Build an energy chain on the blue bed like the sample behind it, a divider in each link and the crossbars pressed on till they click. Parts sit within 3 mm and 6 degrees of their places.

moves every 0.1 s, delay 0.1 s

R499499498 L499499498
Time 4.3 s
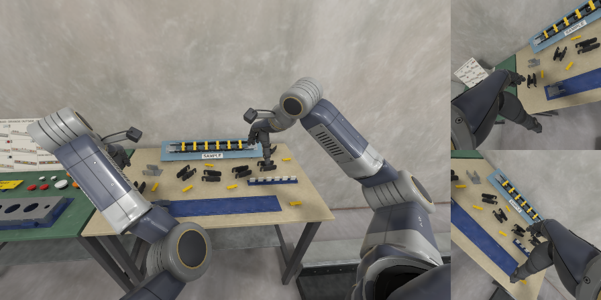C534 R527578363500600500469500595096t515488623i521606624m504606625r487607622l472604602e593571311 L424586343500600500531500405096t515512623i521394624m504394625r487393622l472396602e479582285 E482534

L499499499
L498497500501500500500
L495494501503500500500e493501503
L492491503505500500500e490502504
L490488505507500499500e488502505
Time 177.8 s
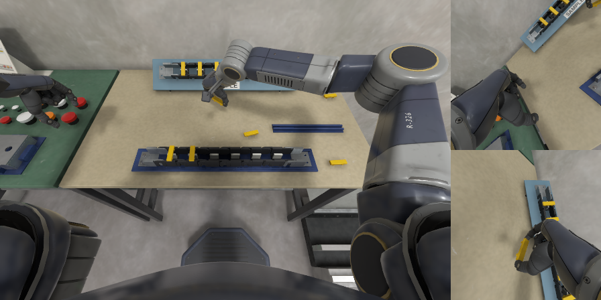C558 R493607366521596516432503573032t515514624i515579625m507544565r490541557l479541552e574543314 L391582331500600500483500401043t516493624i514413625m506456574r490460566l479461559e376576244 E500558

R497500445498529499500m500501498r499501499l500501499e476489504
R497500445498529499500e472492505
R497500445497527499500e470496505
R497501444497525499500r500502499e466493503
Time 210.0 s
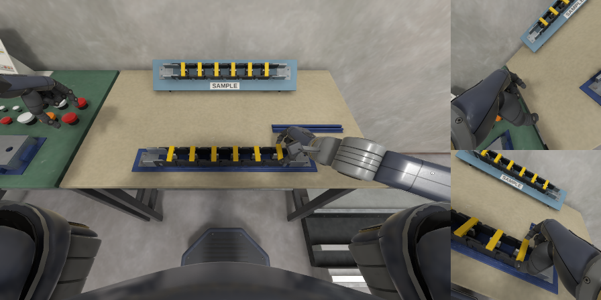C558 R544613320474596509500491600033t515513625i515578625m507545562r490542556l478542551e627556253 L391583332500600500483500401043t516493624i514413625m506456574r490460566l479461559e376576244 E500558

hold
hold
R499500500
R499502500500501500500
R499503500
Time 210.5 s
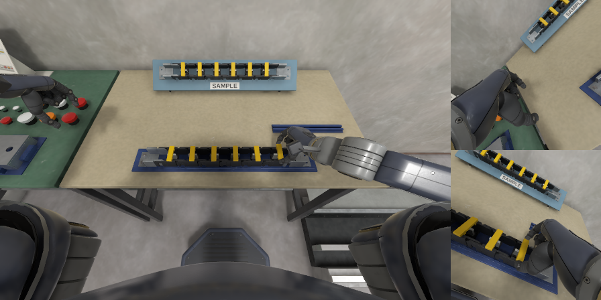C558 R544613320474596509500491600033t515513625i515578625m507545562r490542556l478542551e627557254 L391583332500600500483500401043t516493624i514413625m506456574r490460566l479461559e376576245 E500558

R500503499
R500502498
R500501497
R501501498497500500500
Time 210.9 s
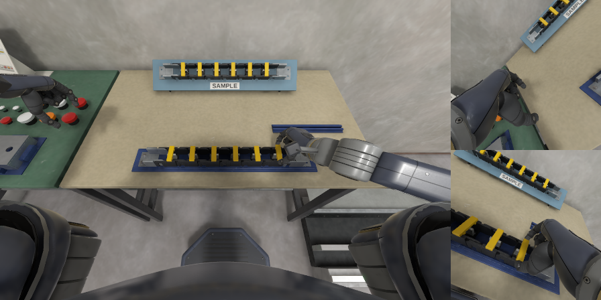C558 R544614320474596509501491600033t515513625i515578625m507545562r490542556l478542551e627558254 L391583332500600500483500401043t516493624i514413625m506456574r490460566l479461559e376576244 E500558

R501501499494500500500
R500501501494500500500
R500501501496500500500
R500500500498500500500
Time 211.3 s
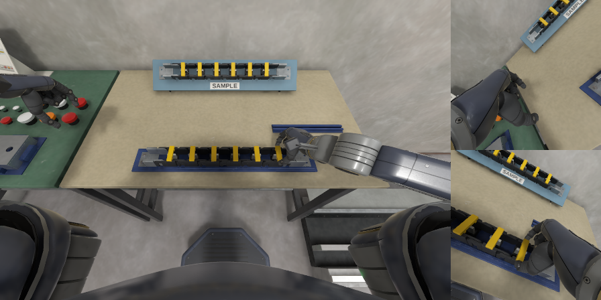C558 R544615320474597502501498600033t515513625i515578625m507545562r490542556l478542551e627555256 L391583332500600500483500401043t516493624i514413625m506456574r490460566l479461559e376576244 E500558

hold
hold
hold
R501502500t503527494i503474494m500500501l500500501
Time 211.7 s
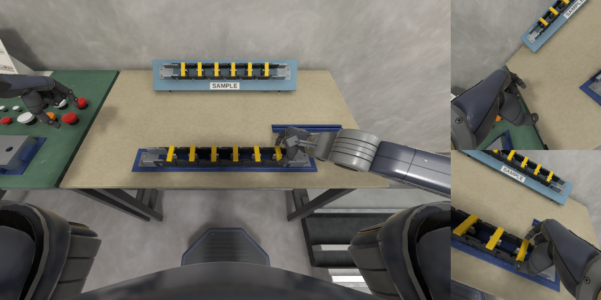C558 R544615320474597500501500600033t515513625i515578625m507545562r490542556l478542551e627554258 L391583332500600500483500401043t516493624i514413625m506456574r490460566l479461559e376576244 E500558

R501504499t503532492i503469492r500501500
R501505499t503533492i503469492e500500501
R501507499
R501508499i505468492m500500499l501500499
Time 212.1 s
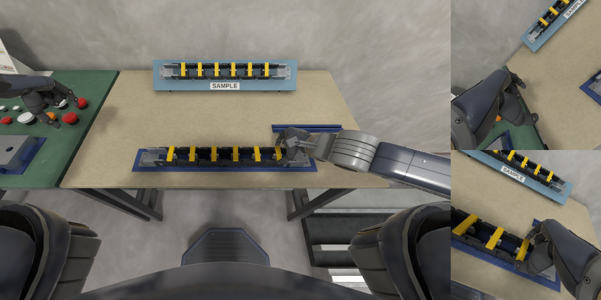C558 R544615320474597501501499600033t516514624i514578625m507545563r490543556l478542551e627554258 L391582332500600500483500401043t516493624i514413625m506456574r490460566l479461559e376576245 E500558

R501509499
hold
R501508500
hold
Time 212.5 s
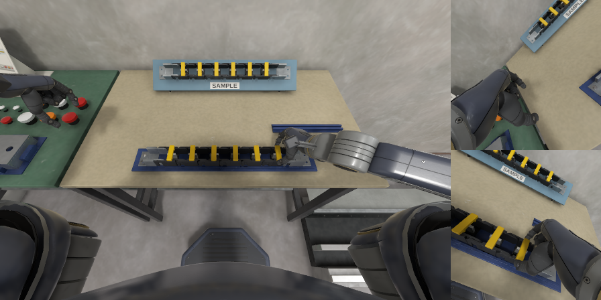C558 R544616321474597501501499600033t517514624i515578625m507545562r490543556l478542551e627554258 L391582332500600500483500401043t516493624i514413625m506456574r490460566l479461559e376576245 E500558

R500508499
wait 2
R500504499t500517498i502483498
R500500499t499500500i500499500
R500500499t500498500i500501500
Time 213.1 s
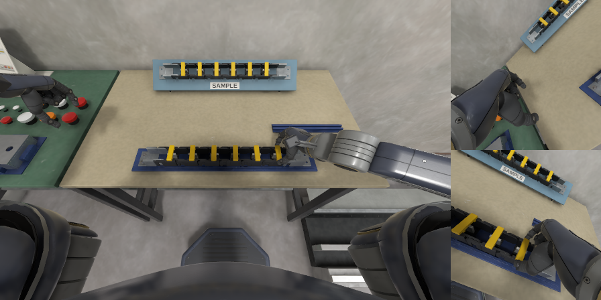C558 R544615320474597501501499600033t517513624i516578625m507545562r490543556l478542551e627554258 L391582332500600500483500401043t516493624i514413625m506456574r490460566l479461559e376576245 E500558

Rt500498500i500502500
Rt500498500i500504500
Rt500494500i500507500m500499503r500499502l500499501
Rt499496500m500499506r500500504l500498505
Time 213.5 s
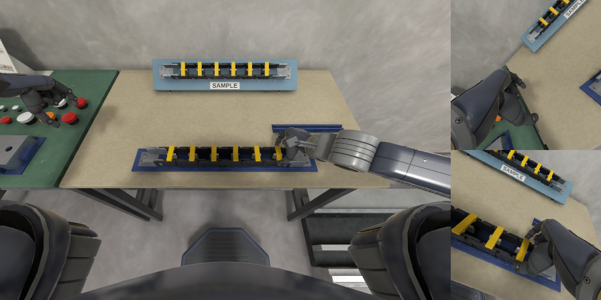C558 R544616320474597500501500600039t517510624i515582625m507545563r490543556l478542551e627554257 L391582332500600500483500401043t516493624i514413625m506456574r490460566l479461559e376576245 E500558

Ri500503500r500499504l500499504
R500496500t498495500i499506500m500500506l501498504 Lt499508500i500492500
R500488500t499493500i500508500m500500506r500497504l501499504
R505479501500498498500t499494500m500499505r500498504l500499504 Lt500506500
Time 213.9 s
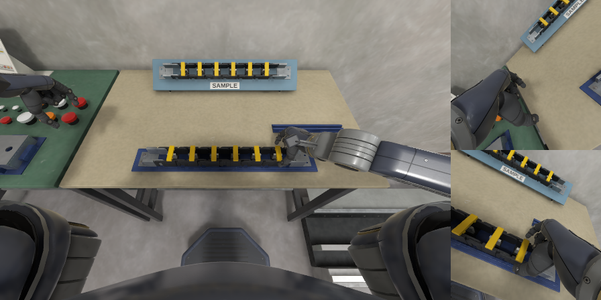C558 R544614320474597500501500600048t516503624i515590625m507544570r490542561l479539556e627553257 L391582332500600500483500401049t515497624i514409625m506456574r490460566l479461559e376576244 E500558

R514469504500497496500i500503500r500498503
R523464508500496494500r500500502
R531465511500494492500r500500502e498475476
R536467513501493491500l501500501e500494477
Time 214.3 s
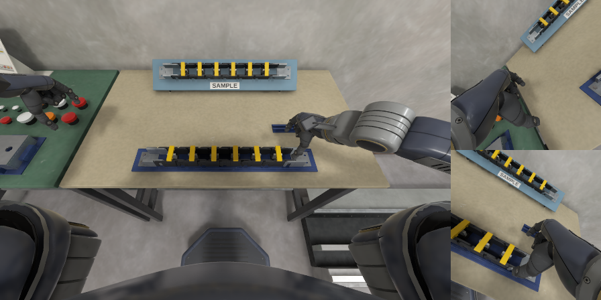C558 R551601323482598499496500600054t515499624i515594625m507543574r490540565l478539559e626539253 L391582332500600500483500401054t515501624i514406625m506456574r490460566l479461559e376576245 E500558

R539469513501493491500e502508482
R538472513501493491500e502506487
R534476512501494493500
R527481509501496494500
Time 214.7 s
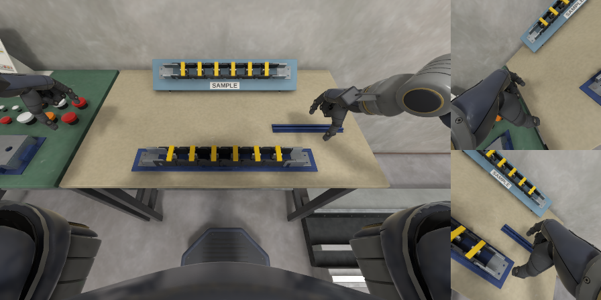C558 R568588329495600500486500599054t515499624i515594625m507543574r490540566l479539560e626539244 L391582332500600500483500401054t515501624i514406625m506456574r490460566l479461559e376576245 E500558

R519486506
R511492503500499498500
R505497500
hold
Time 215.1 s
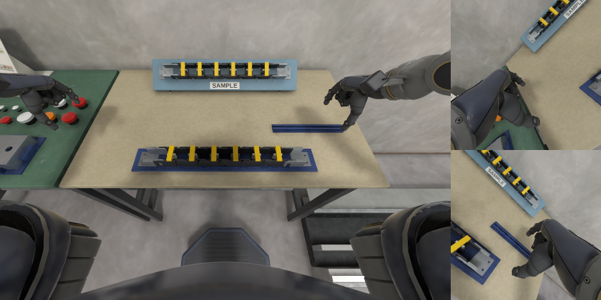C558 R575583332500600500482500598054t515499624i515594625m507543574r490540566l479539560e626539242 L391582332500600500483500401054t515501624i514406625m506456574r490460566l479461559e376576245 E500558

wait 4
R500500499
L499500499
hold
hold
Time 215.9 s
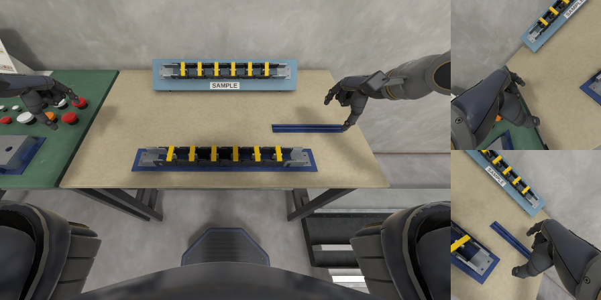C558 R575583332500600500483500598054t515499624i515594625m507543574r490540566l479539560e626539242 L391582332500600500483500401054t515501624i514406625m506456574r490460566l479461559e376576245 E500558

hold
R500500499
hold
hold
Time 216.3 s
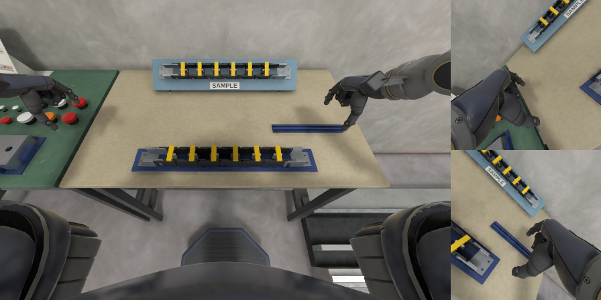C558 R575583332500600500483500598054t515499624i515594625m507543574r490540566l479539560e626539242 L391582332500600500483500401054t515501624i514406625m506456574r490460566l479461559e376576245 E500558

hold
hold
hold
hold
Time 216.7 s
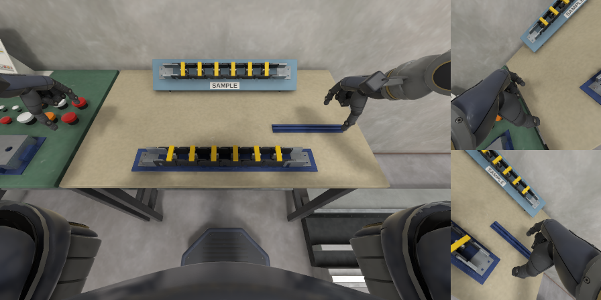C558 R575583332500600500483500598054t515499624i515594625m507543574r490540566l479539560e626539242 L391582332500600500483500401054t515501624i514406625m506456574r490460566l479461559e376576245 E500558

done
